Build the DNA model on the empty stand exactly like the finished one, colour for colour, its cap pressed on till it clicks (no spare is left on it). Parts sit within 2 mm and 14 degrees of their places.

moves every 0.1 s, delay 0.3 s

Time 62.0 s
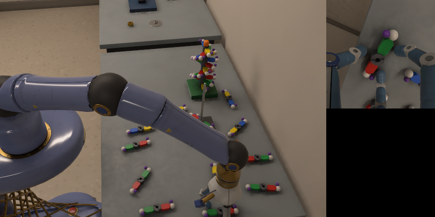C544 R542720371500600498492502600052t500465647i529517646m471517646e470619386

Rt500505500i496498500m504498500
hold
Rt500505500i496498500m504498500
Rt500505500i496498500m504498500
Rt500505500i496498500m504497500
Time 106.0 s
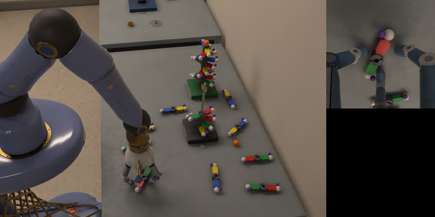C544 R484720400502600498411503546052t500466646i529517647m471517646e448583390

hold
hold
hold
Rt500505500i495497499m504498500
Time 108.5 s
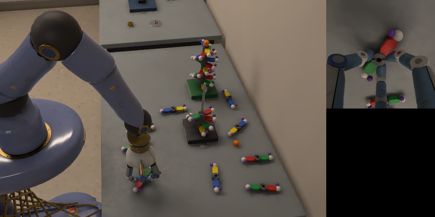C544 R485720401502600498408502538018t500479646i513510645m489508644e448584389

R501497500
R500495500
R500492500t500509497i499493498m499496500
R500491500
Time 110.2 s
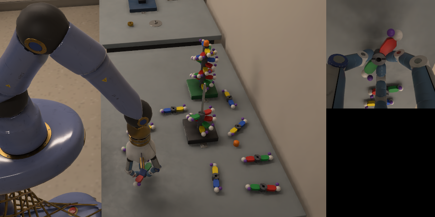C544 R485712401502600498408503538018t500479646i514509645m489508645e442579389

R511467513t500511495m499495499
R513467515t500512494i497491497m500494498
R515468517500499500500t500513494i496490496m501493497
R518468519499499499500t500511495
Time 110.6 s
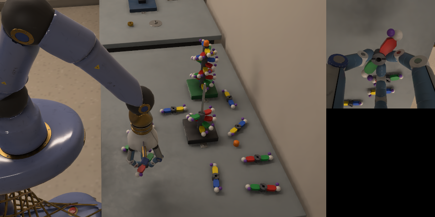C544 R487702404502600498407503538018t500479646i514509645m489508645e436575390

R520469522i496489496m500494499
R521470523
R521471523500499500500
R522472522
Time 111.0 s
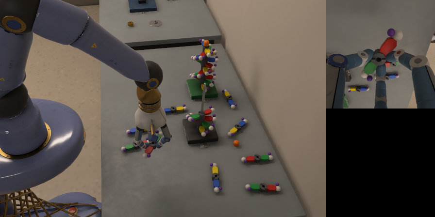C544 R494687411503600497407504537017t500479646i514509645m489507644e432571395

R523474524t500512495i498490497m499495499
R523476524499499500500
R524476525499499499500
R524477526
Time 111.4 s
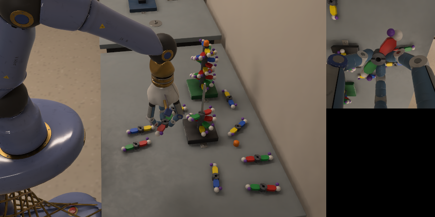C544 R503674421504600497407505536017t500478646i514509645m489506644e433571398

R525479526t500511496i499492498m498496500
R526482526499499499500t500512495i498491497m499495499
R525487525t500513494i497490496
R523492525
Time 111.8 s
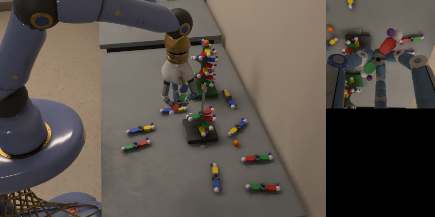C544 R513664432504600496406505535018t500478646i514508645m489507644e440574402

R521497522
R519500519
R516501517
R514501516t500509496i500494499m497498500
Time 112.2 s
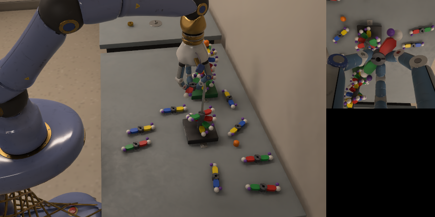C544 R524658443504600495406506534017t500478646i514508644m489506644e450581408

R512503513i500493499
R508505510
R505506506t500511495
R503505503
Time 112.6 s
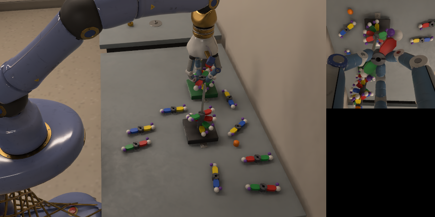C544 R531658450505600495406506534018t500478646i514509645m489507644e457588414

R502503501
Rt500510496i499493498
hold
hold
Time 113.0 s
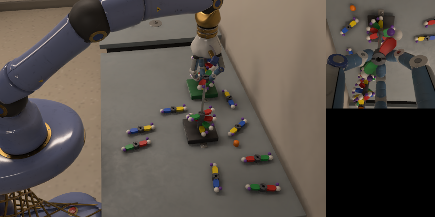C544 R534661453505600495406506534018t500479646i514509645m488507644e460591416

R499501500498499499500
R499503500497499499500
R499505500497500500500
R499506500498500500500
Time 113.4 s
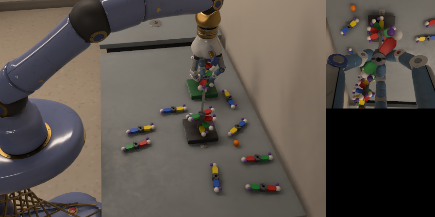C544 R534661453505600495406507534018t500479646i514509645m488507644e460591416

R500506500
R500505500499500500500
R500505500
R499505500
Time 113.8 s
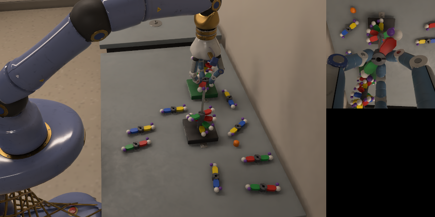C544 R534663453506599491406509533018t500479646i514509645m488507644e460591418

R499503500
hold
hold
R500501500500500499500
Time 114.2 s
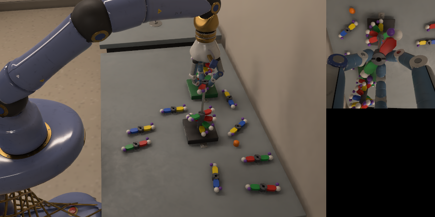C544 R534665453506599490406509533018t500479646i514509645m488507644e460592418

R500502500500500498500
R500503500
R500503500
R500503500
R500502500
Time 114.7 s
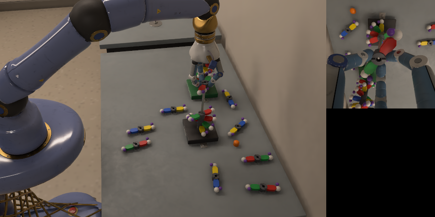C544 R534666453507599490406510533018t500479646i514509645m488507644e460591418

R500502500
R500502500
hold
hold
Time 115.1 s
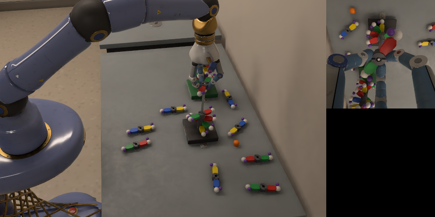C544 R534667453508599490406510533018t500479646i514509645m488507644e460591418

R500500500
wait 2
R500503500
R500506500
R500509500
R500511500
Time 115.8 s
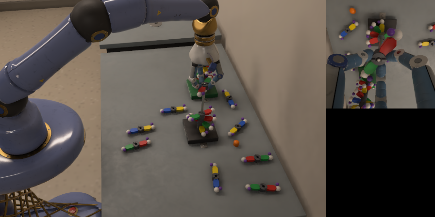C544 R534668453507599490406510533018t500479646i514509645m488507644e460591418

R500514500
R500516500
R500516500
R500515499
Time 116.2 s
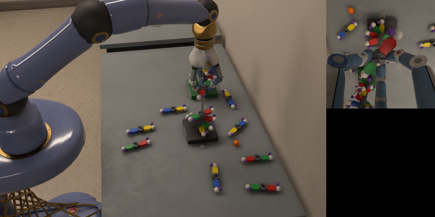C544 R534672453507599490406510533018t500479646i514509645m488507644e461592418

R500515499
R500514499
R500512500
R500509500
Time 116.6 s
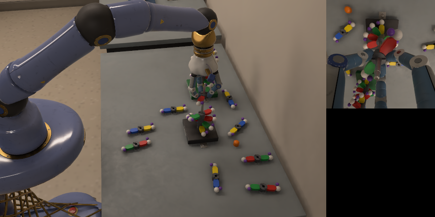C544 R534679453507599490406510533018t500479646i514509645m488507644e462594417

R500507500
R500505500
hold
hold
